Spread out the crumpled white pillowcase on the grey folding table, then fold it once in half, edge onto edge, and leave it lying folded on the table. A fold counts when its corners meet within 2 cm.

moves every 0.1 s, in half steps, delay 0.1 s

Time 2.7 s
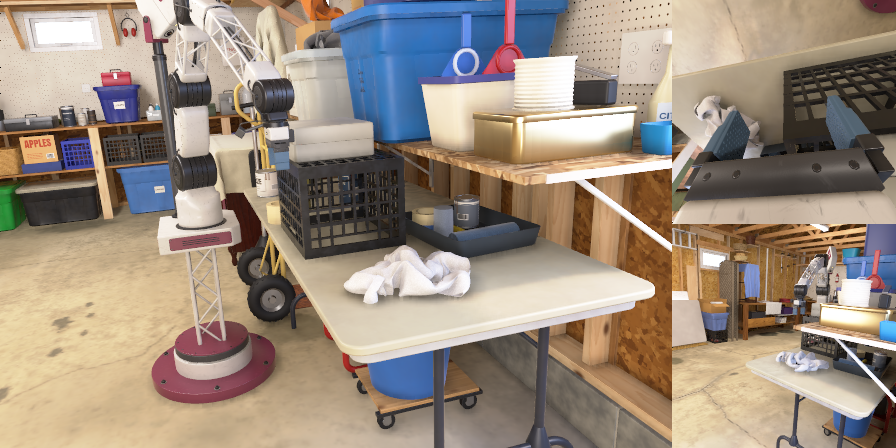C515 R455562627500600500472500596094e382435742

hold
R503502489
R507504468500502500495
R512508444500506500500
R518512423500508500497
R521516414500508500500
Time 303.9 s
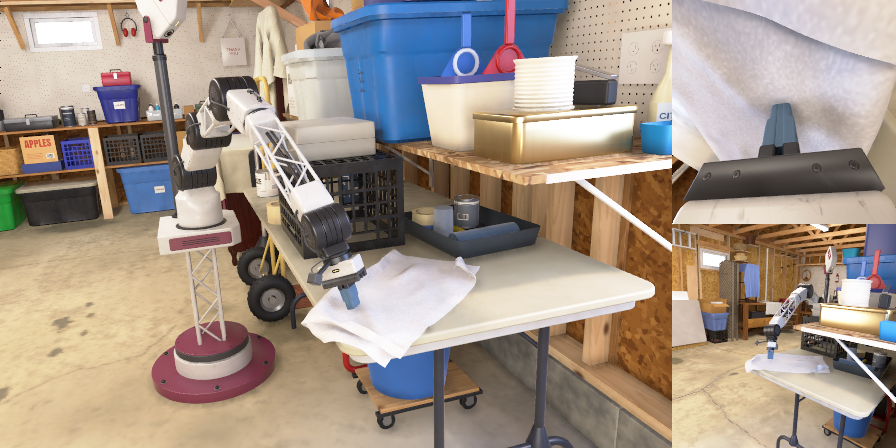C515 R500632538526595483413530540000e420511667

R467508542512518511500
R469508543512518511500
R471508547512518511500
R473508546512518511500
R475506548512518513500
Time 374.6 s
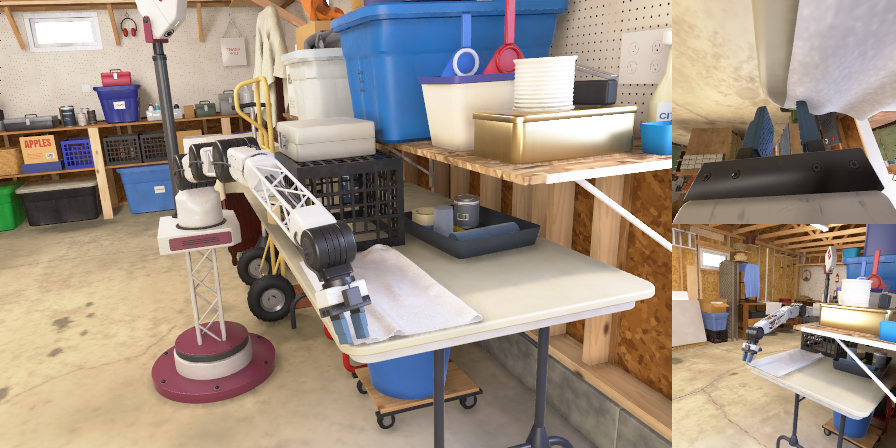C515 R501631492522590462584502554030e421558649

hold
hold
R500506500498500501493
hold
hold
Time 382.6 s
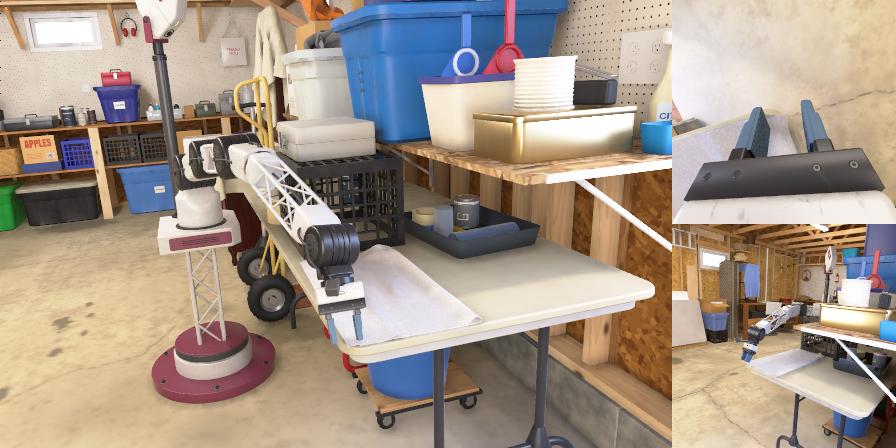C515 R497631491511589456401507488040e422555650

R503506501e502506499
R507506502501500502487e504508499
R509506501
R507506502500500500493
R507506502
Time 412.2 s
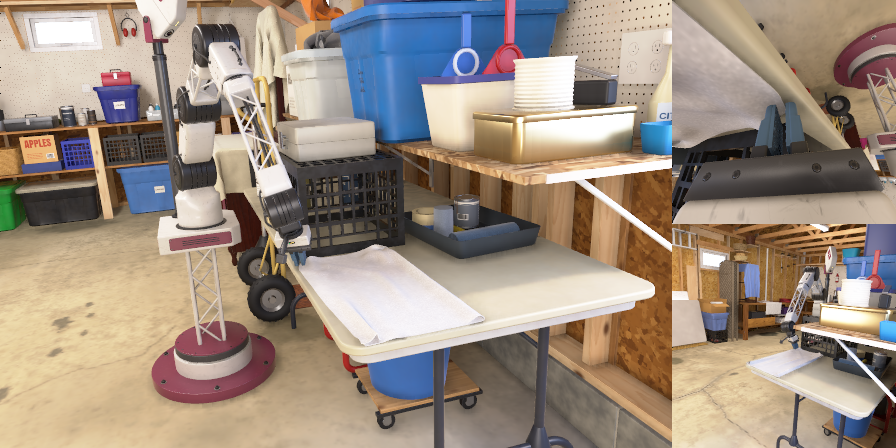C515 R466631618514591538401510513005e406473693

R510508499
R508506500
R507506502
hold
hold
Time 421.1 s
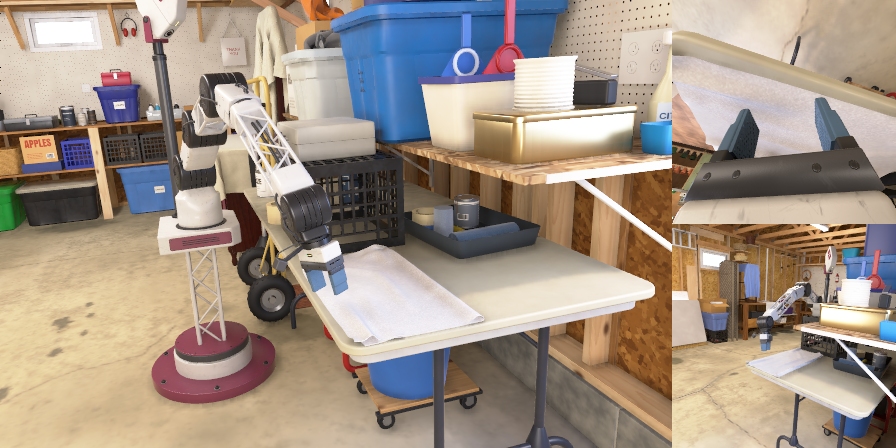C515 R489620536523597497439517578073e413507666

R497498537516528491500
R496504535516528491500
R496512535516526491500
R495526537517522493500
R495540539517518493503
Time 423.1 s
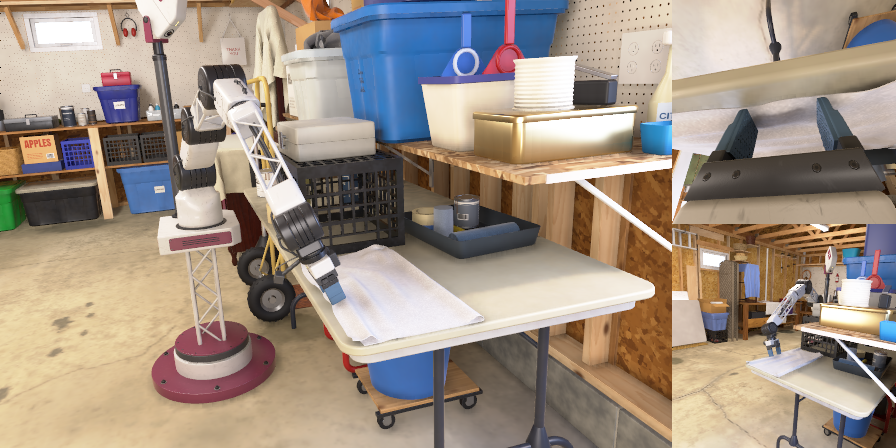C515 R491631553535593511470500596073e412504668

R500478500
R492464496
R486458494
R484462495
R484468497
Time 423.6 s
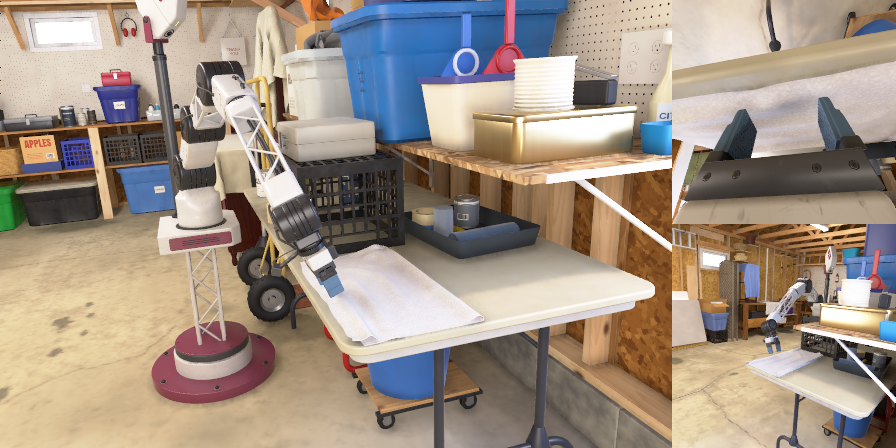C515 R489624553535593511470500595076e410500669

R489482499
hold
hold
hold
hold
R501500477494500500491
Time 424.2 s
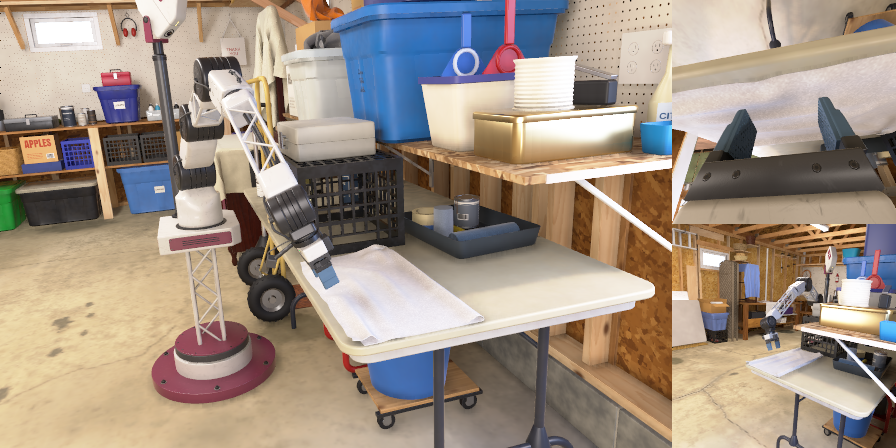C515 R487621553535593511470500595076e409498670

R503502449485498500476
R505502423478496503500
R506504406471494503465
R507502395467494502500
R506502393467494502478
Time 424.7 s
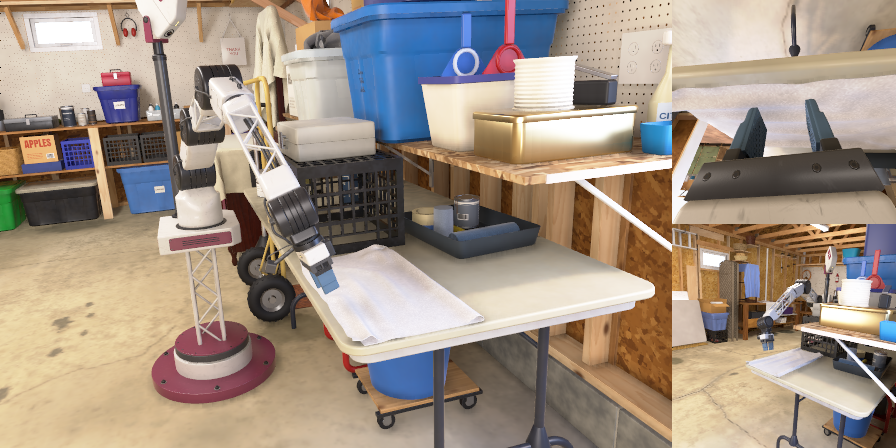C515 R488621535534594496466516593036e410509663

R508500391468494504500
R508502393466494504487
R510506398468496504500
R511510407470496503500
R511520415472498505500
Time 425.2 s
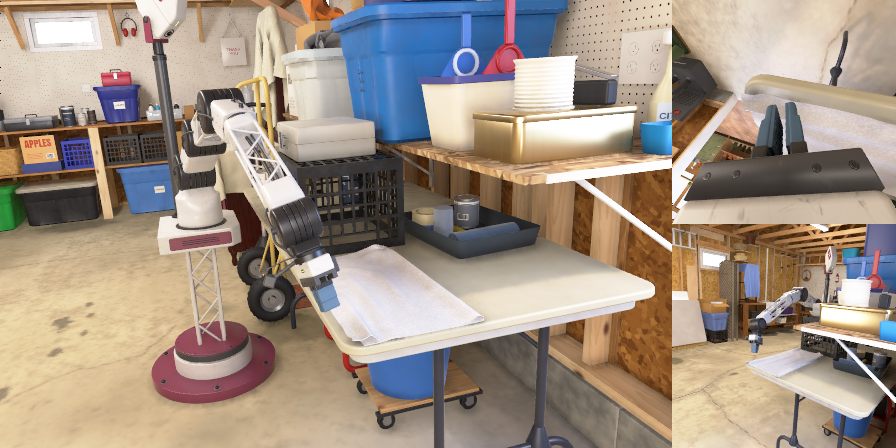C515 R490622506531590471461540583008e412528654

R510530426477500507492
R512534444483500507500
R514532464487500504500
R516528484
R518524498
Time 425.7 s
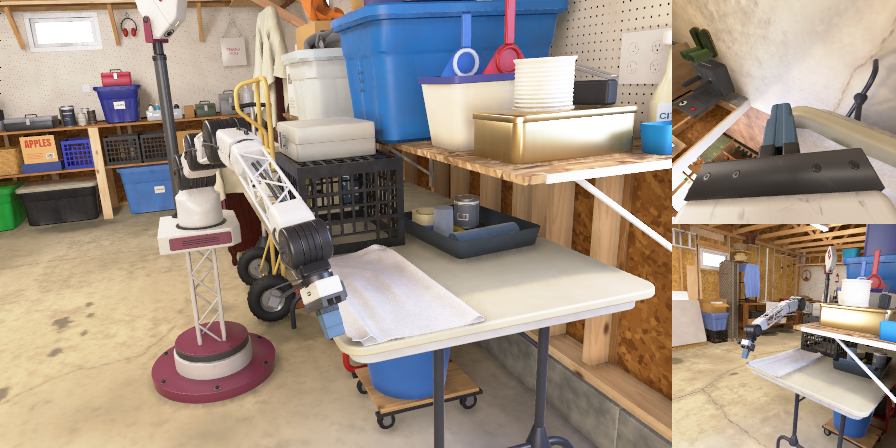C515 R493630491527586457457551575000e416546649

R523512505
R524506509
R526498509
R525500507
R525500507
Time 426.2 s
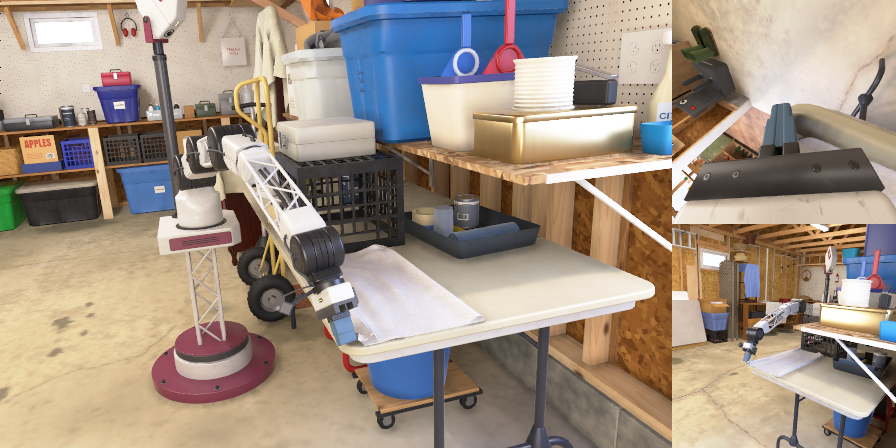C515 R499632493527586456457551575000e419549650

R526500509
R526500509
R524502509
R514500506
hold
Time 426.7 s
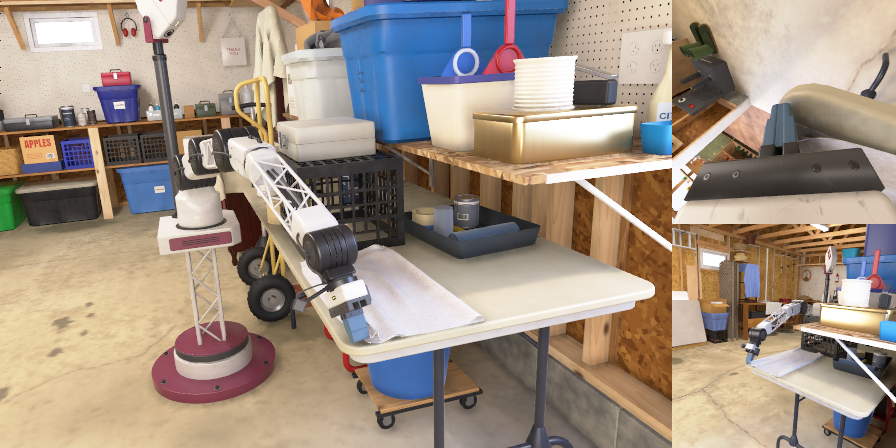C515 R505632495527586456457551575000e422550651

hold
hold
hold
R488500495
R474500491
R468498491
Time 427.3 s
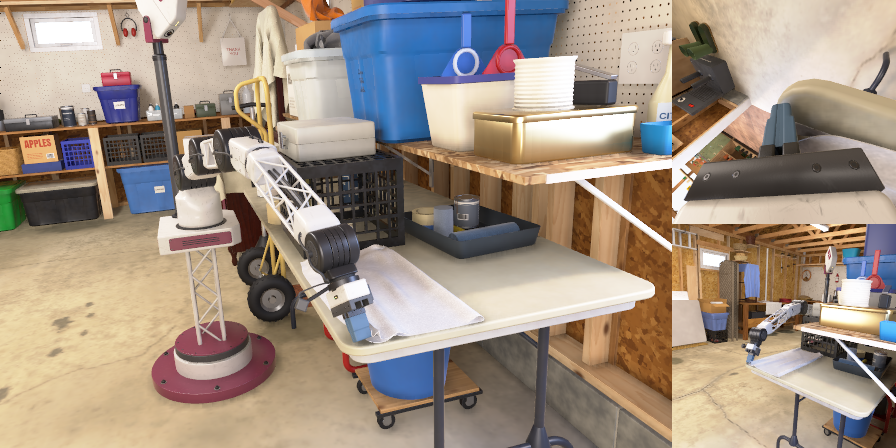C515 R504632494527586456458551575000e421550651

R470496492
R469488495
R471480501
R486468515
R501460531
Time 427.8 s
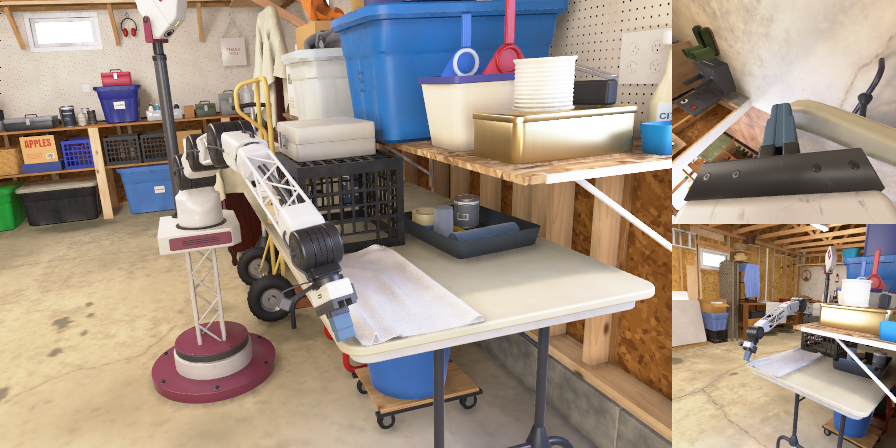C515 R496629494527586456458551575000e417541652

R513456536
R516468531
R512484519
R504494507
hold
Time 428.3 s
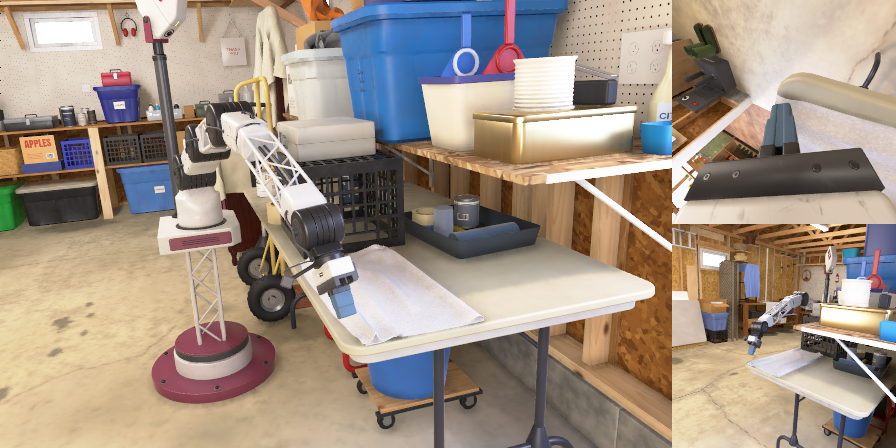C515 R498621500527586456458551575000e418531656

hold
hold
R493496504504504499510
R484494509507510496521
R475490514512516492500
R468490518516520491534
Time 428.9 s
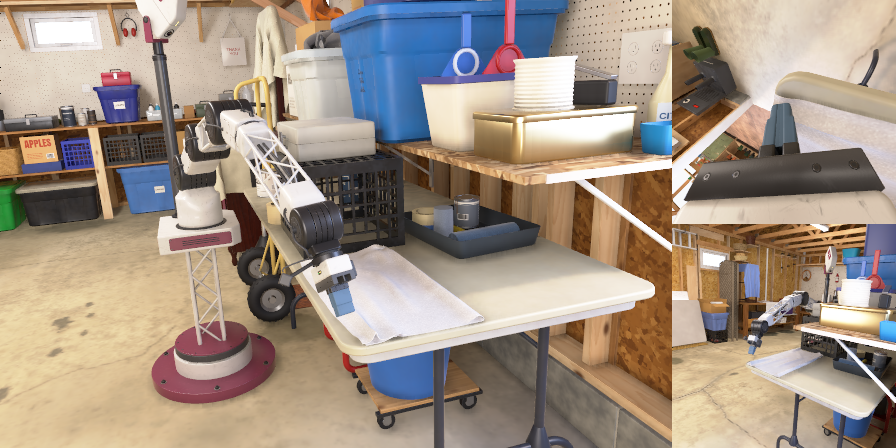C515 R496620502527587458463550578009e416528656

R465488521518522490500
R465486521520522490520
R464490520520522492500
R464486520520522492515
R467488523520522490500
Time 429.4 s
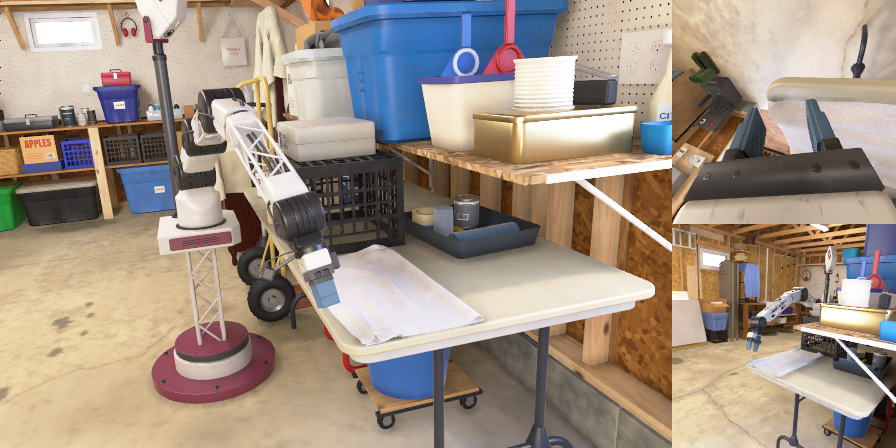C515 R487616507527591468484537591057e411519658

R467488521518520490514
R466486519518520490500
R466490519518520490507
R474488517515516493500
R483492512511512495500
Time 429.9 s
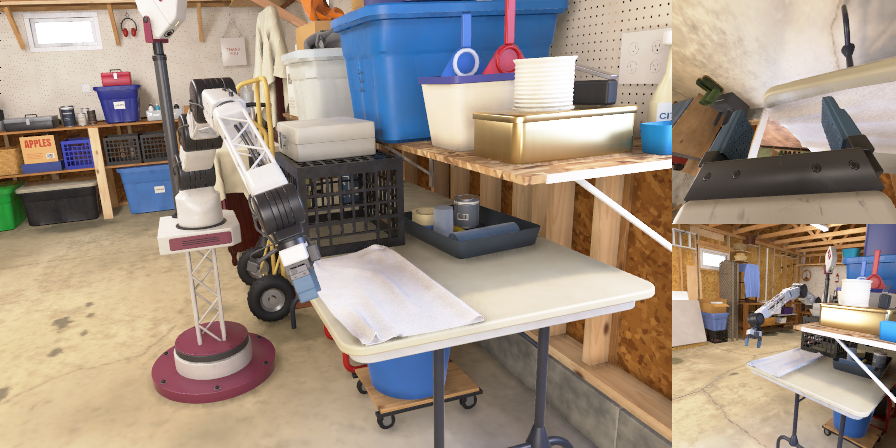C515 R478613513531592477506522597084e405512659

R491496505
R496498501502502499500
hold
R500500500
R500498500
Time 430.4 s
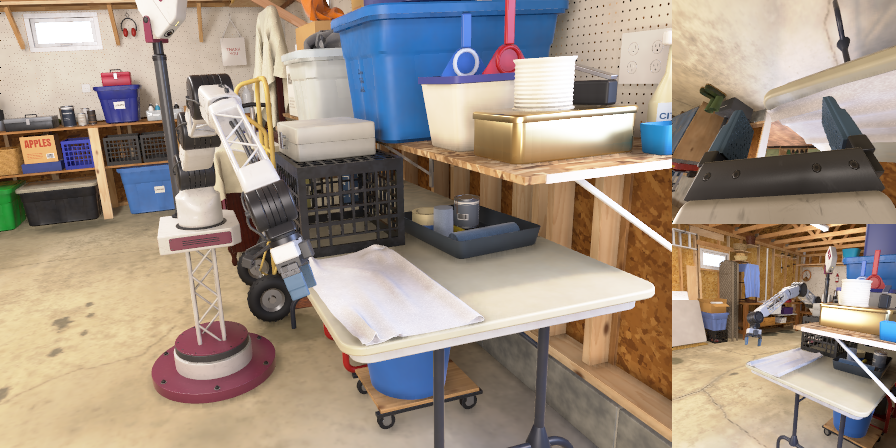C515 R476612514531593479510518598084e404511660

R492488507501498502500
R481474514502498506504
R469456522505496509500
R461446529506494513506
R456438533506494513500
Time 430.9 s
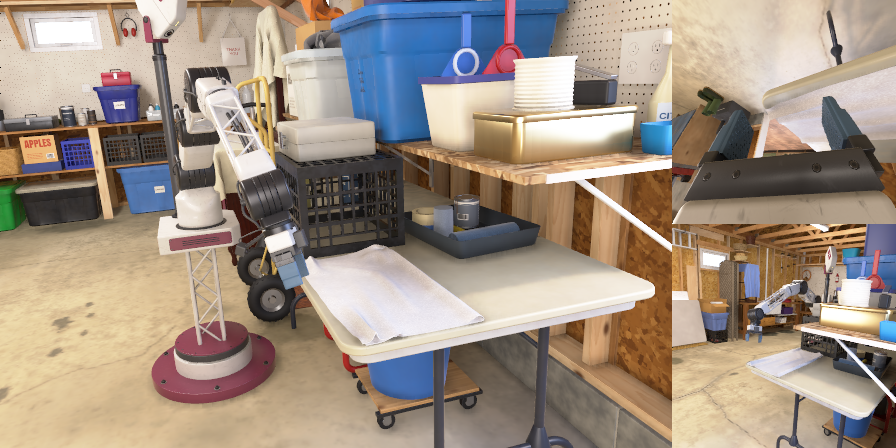C515 R470604519526595483506516598084e402503663

R454436535509494514509
R456436533509494514500
R459442530506496513500
R467452523505496509500
R476468518504496507500
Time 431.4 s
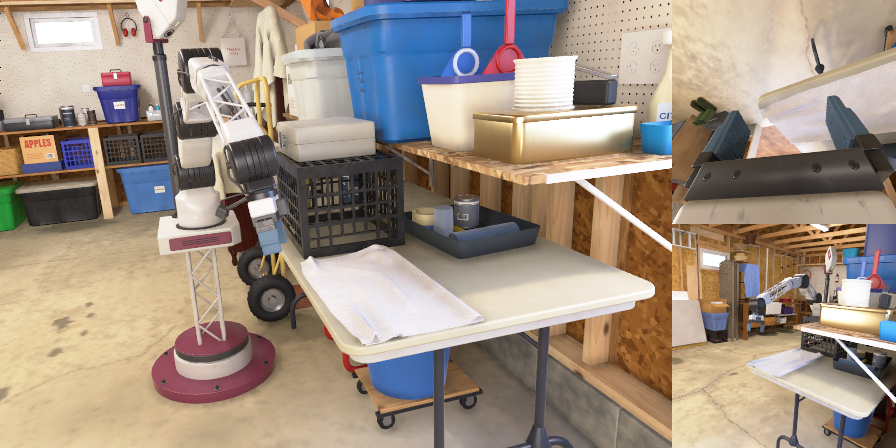C515 R459588527516598489500511599093e397490671

R488484510
hold
R500500500
hold
hold
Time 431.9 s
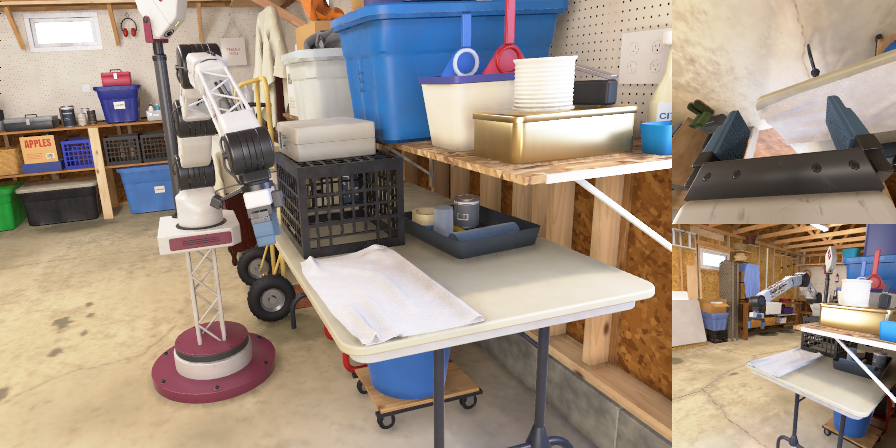C515 R458586528515598490499510599093e396488672

hold
hold
hold
hold
hold
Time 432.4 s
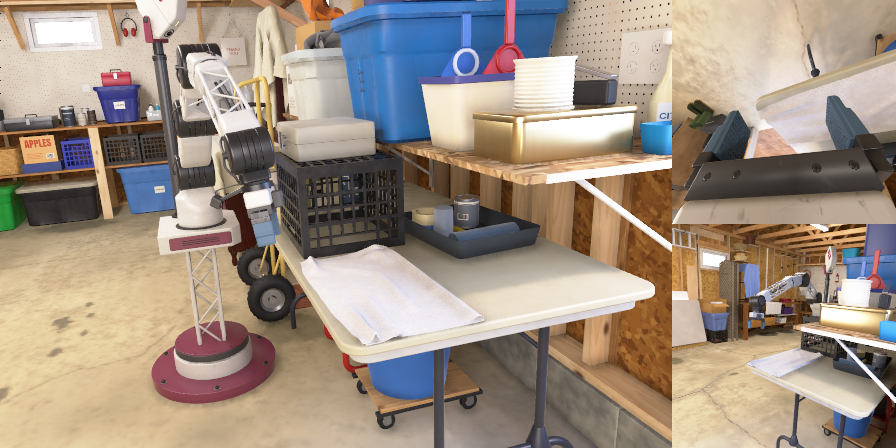C515 R458586528515598490499510599093e396488671

done
